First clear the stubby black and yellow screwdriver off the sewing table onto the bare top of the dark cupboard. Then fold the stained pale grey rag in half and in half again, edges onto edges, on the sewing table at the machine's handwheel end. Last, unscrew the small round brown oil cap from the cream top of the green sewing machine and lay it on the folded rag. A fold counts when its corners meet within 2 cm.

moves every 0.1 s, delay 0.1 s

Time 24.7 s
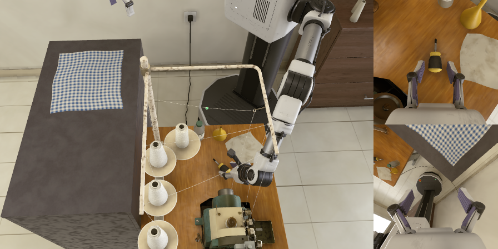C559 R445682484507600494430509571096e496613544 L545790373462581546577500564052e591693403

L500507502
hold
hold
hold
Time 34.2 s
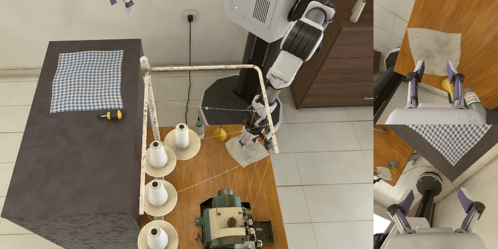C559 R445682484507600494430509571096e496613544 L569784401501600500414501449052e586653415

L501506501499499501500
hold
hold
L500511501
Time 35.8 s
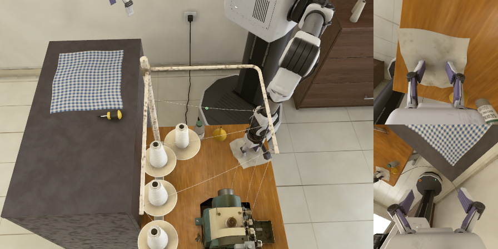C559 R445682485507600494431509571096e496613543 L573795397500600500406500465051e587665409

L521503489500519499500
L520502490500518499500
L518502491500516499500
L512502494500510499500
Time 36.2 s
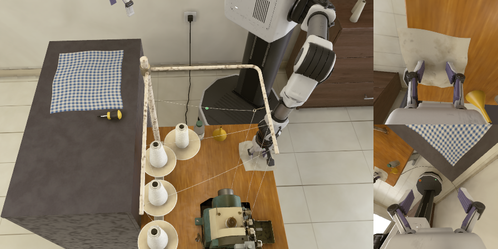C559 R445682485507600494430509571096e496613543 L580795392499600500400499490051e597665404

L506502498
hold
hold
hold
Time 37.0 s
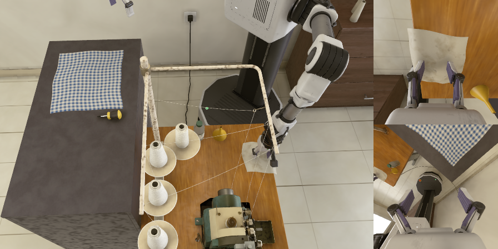C559 R445682484507600494430509571096e496613543 L583790390496600501400496497052e605662403

L520495503504502517500
L520497502504501517500
L519497502504501517500
L517496501504502517500
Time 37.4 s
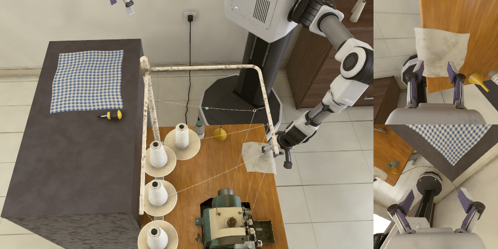C559 R445681484507600494431509571096e496613544 L591789390472596508404473497055e631663400

L516498502503502518500
L514499502502502518500
L512502502501501518500
L510503502500501518500
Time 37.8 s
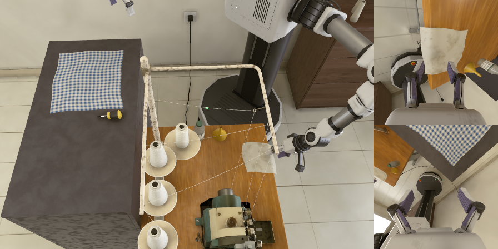C559 R445681484507600494430509571096e496613543 L597789390450585513414449498055e655672401

L508505502500500519500
L507506502499500518500
L507506501499500518500
L508505500499500518500
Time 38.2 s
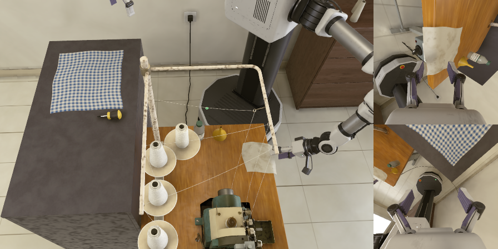C559 R445682484507600494430509571096e496613543 L600792391429570513430429498055e665681403

L508505500499500518500
L507505501498500516500
L504503501499500511500
hold
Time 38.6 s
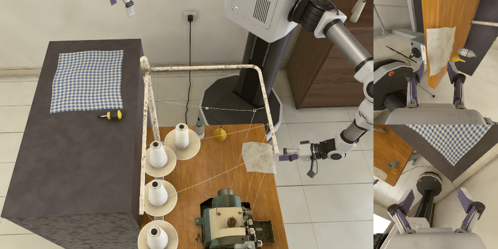C559 R445682484507600494430509571096e496613543 L603794390415551512448414499055e661689401

hold
hold
hold
hold
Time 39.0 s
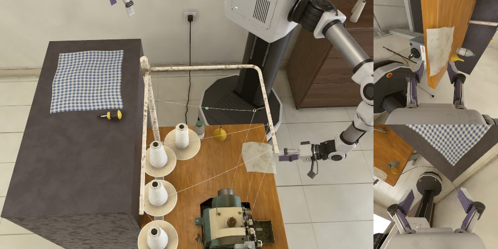C559 R445682484507600494430509571096e496613543 L603794390414549512450413499055e659691400

L493505502500499500500
L486511502
L483512501
L484508500
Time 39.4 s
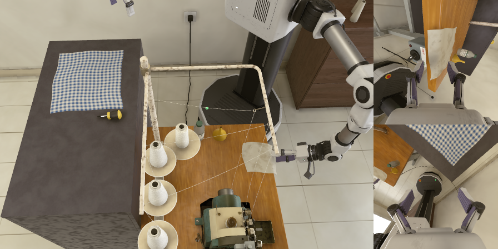C559 R445682484507600494430509571096e496613543 L599797391414549512450413498055e653693399

L490504501
L498500502499499500479
L504493502
L507489501
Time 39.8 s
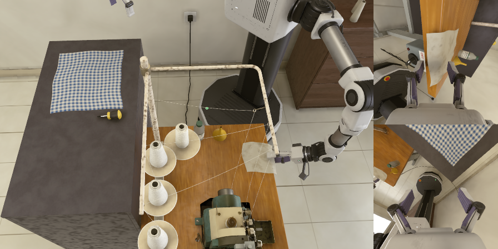C559 R445682484507600494430509571096e496613543 L596799390414549511450413499049e647695397

L506491501
hold
hold
L499499501500500500466
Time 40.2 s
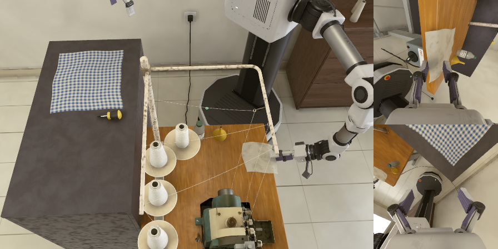C559 R445682484507600494430509571096e496613543 L598797391414549511450413499034e652692398

hold
hold
hold
hold
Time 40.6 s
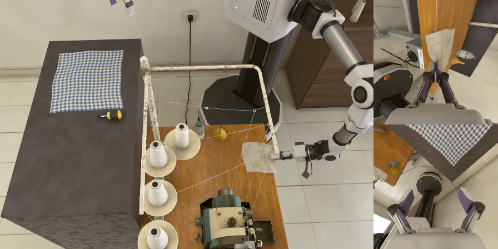C559 R445682484507600494430509571096e496613543 L598796391414549511450413498002e652692398

hold
hold
L498494501501501492500
L496489502501501484500
L494486502501501480500
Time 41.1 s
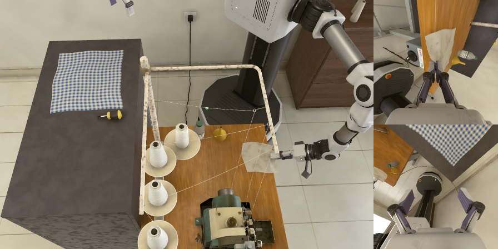C559 R445682484507600494430509571096e496613543 L597795390417555512445417498001e653691398

L493486502500501481500
L492488501500501481500
L491490501500501480500
L490490500501502480500
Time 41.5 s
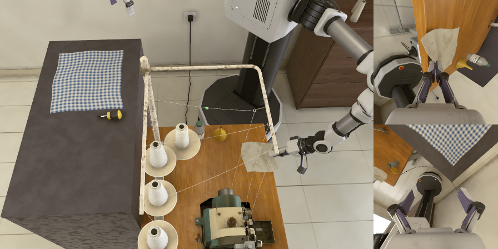C559 R445682485507600494430509571096e496613543 L595791391435575512424435498001e658679401

L489490500500502480500
L489490501500501481500
L490490502500501481500
L490492502500501480500
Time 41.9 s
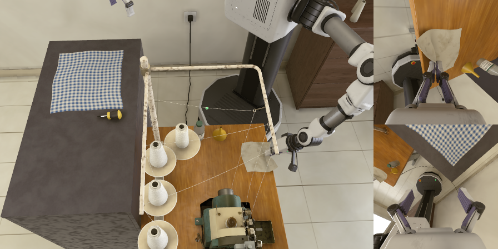C559 R445682484507600494430509571096e496613543 L590787391458590514409457500001e645668400

L489493502500501480500
L489495502500501480500
L489496502500501480500
L488496501499501480500
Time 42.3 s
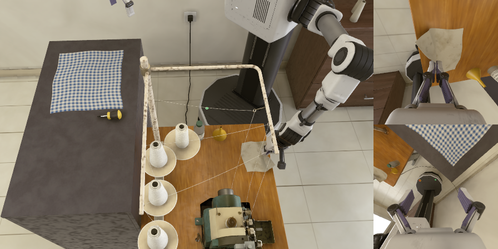C559 R445682484507600494430509571096e496613543 L585785391485598514401484502001e623660401

L487496502499501481500
L488497502500501481500
L488498502500501481500
L488500501499501481500
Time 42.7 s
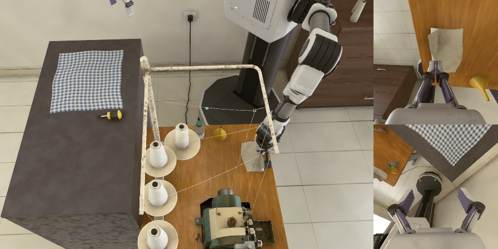C559 R445682484507600494430509571096e496613543 L580784391512598514401512504001e599658406

L487503501499502481500
L486505502499502481500
L486506502499502481500
L487507502498502481500
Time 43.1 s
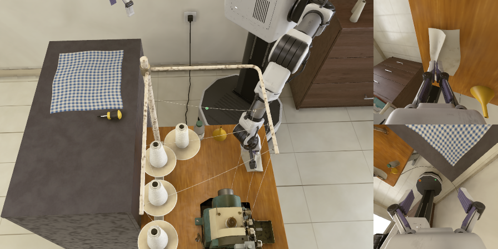C559 R445682484507600494430509571096e496613543 L574785391539591512408538506001e580665413

L488509501498501483500
L490510502499501486500
L492511502499501488500
L493511501499501490500
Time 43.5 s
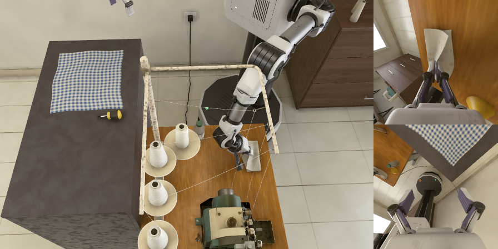C559 R445682485507600494430509571096e496613544 L569789392559580510419559506001e567678419

L494511501499501491500
L497507501499501494500
hold
hold
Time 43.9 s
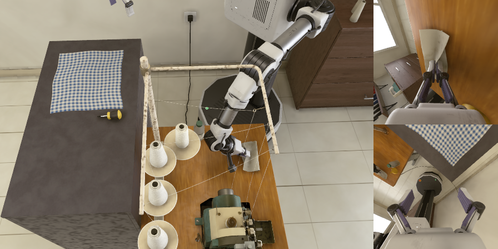C559 R445682485507600494430509571096e496613544 L567793392568573508426567506001e563689422

L501499501
hold
L501499500500499500500
L504499498500497500500
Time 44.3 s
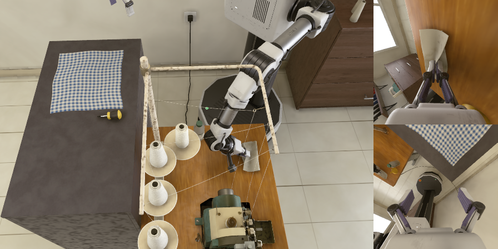C559 R445682485507600494430509571096e496613544 L567793392567574508426567506001e563689422

L507499498500496500500
L506500499
hold
hold
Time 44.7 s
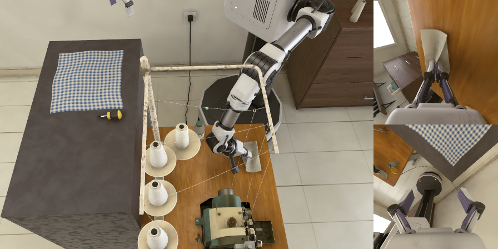C559 R445682484507600494430509571096e496613544 L568793391567574511426567503001e564689420

hold
hold
L501497501500500500511
L501496501
hold
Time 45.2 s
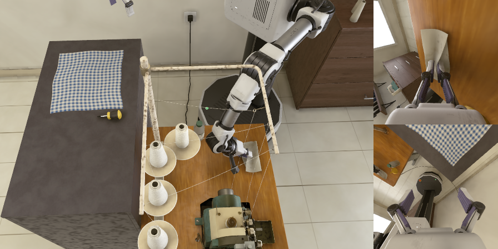C559 R445682485507600494430509571096e496613544 L568793391567574510426567503013e564689420

L499497500500500500503
L493490499
L488481498500499500500
L491473499499496501500
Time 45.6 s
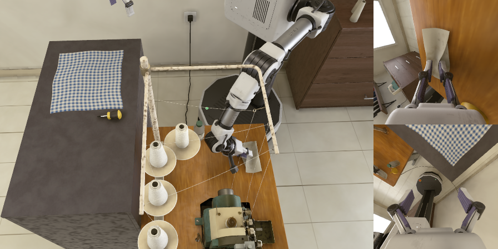C559 R445682484507600494430509571096e496613544 L566790391567573511426567503016e564688421

L497472500497493502506
L502481500495488504500
L504493500493485505504
L505500500493483505500
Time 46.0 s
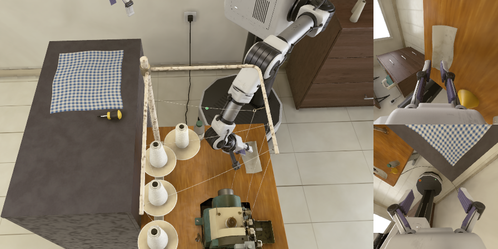C559 R445682485507600494430509571096e496613544 L565781390562577515424564490025e565679421

L506501501493483505503
L505501501492483505500
L505500501492483505504
L505500501493483505500
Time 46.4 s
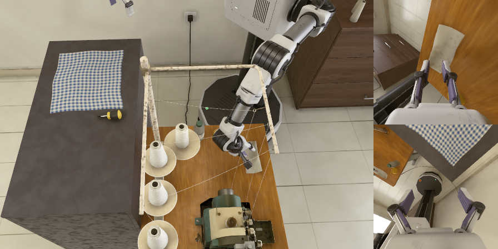C559 R445682484507600494430509571096e496613544 L567782390552583520425556465032e570675418

L505500500493484506504
L505500500492484506500
L504500500492483505504
L504500500493483505500
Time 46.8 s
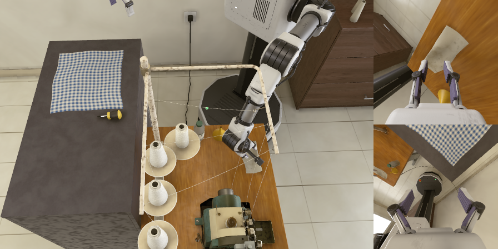C559 R445682484507600494430509571096e496613544 L568782390541589522432545442040e575670415

L505500501493483506504
L505500501492483506500
L505500500492483505503
L504500500492483505500
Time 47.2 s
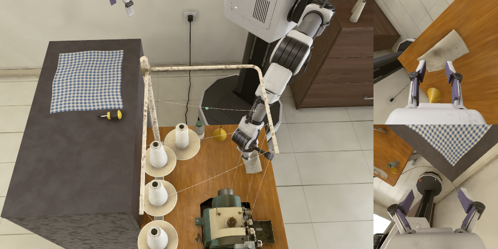C559 R445682484507600494430509571096e496613544 L570783390528594520446533423048e581665412

L504500500493483505504
L505500500493484505500
L505500500492484506504
L505500500492484506500
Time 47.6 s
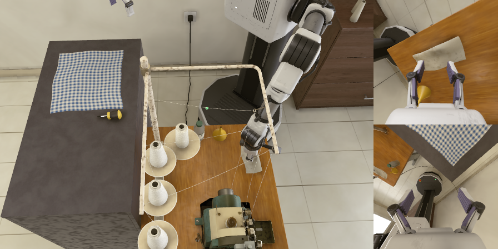C559 R445682484507600494430509571096e496613544 L572783390517597516464521409055e587661410

L505499500492483505504
L505500500493483505500
L505500500492483505503
L505500500492484505500
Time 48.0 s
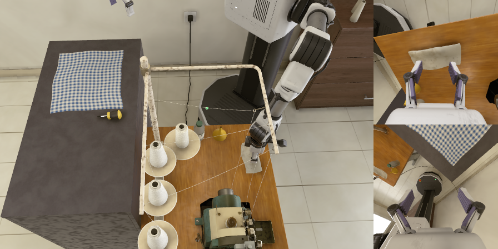C559 R445682485507600494430509571096e496613544 L574784389506600508486508401063e593658409

L504500501493485505500
L503499501496491503500
hold
hold
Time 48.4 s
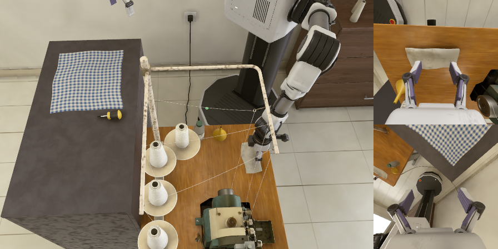C559 R445682484507600494430509571096e496613543 L575784389500600500503500400064e597656408

hold
L498511502500499500500
L496521502
L496523502
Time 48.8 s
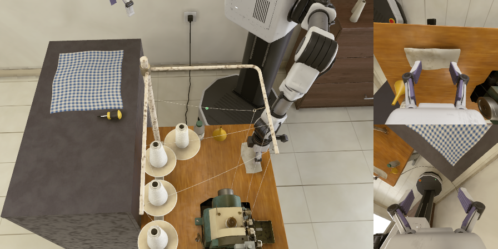C559 R445682485507600494430509571096e496613543 L574787389500600500504500400064e596658408

L498518501
L500515501
L501513501
L501507502
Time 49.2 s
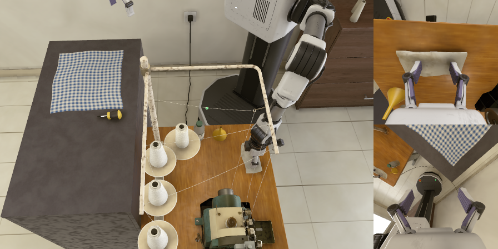C559 R445682484507600494430509571096e496613543 L573795389500600501504500400064e592665407

hold
hold
L501502501
L501502501500501500500
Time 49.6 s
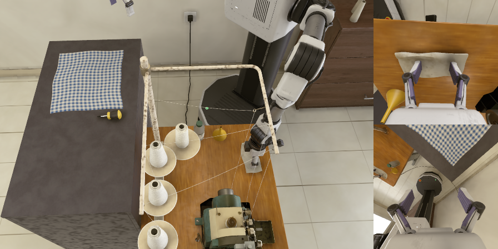C559 R445682485507600494430509571096e496613543 L573796389500600500504500400064e591667407

L502502501500507500500
L504502502500515500500
L505502502500519500500
L506502502500520500500
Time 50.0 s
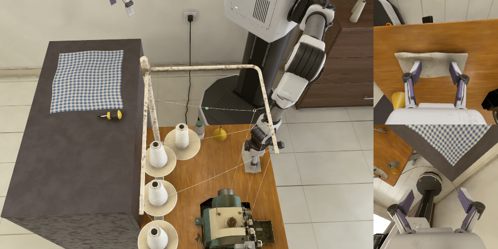C559 R445682485507600494430509571096e496613543 L573796389500600500490500400064e592667406

L506502502500521500500
L506502503500521500500
L505502503500521500500
L505502502500520500500
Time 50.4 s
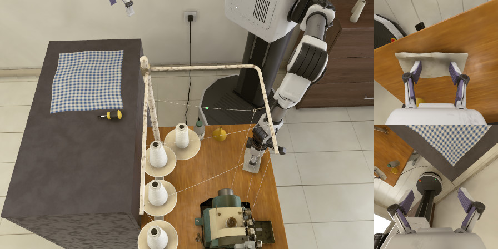C559 R445682485507600494430509571096e496613543 L575796389500600500462500407064e593666406

L506502502501520499500
L506502502501521499500
L506502503500521500500
L506502503500520500500
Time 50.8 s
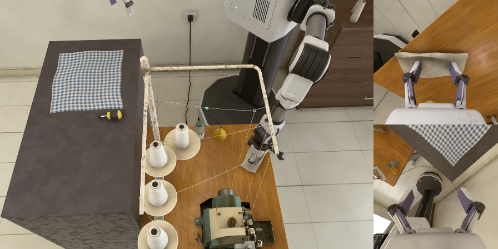C559 R445682485507600494430509571096e496613543 L576796389500600500438500422064e594666405

L506502503500520500500
L506502503500521499500
L506502503500521499500
L506502503500521500500
